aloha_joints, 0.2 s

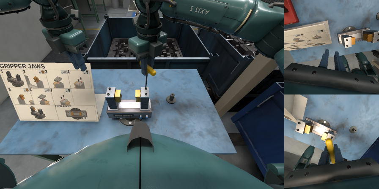R joints 98 18 -84 93 -82 98 -141, 437 -23 301, 0 0 -100, 60 -80 0, 16. L joints 113 49 -100 104 -74 93 -150, 444 216 315, 0 0 -100, -42 -91 0, 18. Torso joints 404. Base. Head -1 51. Camera 105 -1 566, 63 -1 -77, -1 -100 0
[1.965, 0.847, -1.746, 1.810, -1.289, 1.629, -2.624, 0.17, 1.710, 0.314, -1.459, 1.626, -1.427, 1.715, -2.460, 0.15, 0.404, 0.000, 0.000, 0.000, -0.011, 0.884]

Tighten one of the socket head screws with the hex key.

[1.964, 0.845, -1.746, 1.808, -1.288, 1.629, -2.625, 0.17, 1.715, 0.314, -1.477, 1.630, -1.424, 1.698, -2.053, 0.00, 0.403, 0.000, 0.000, 0.000, -0.011, 0.883]
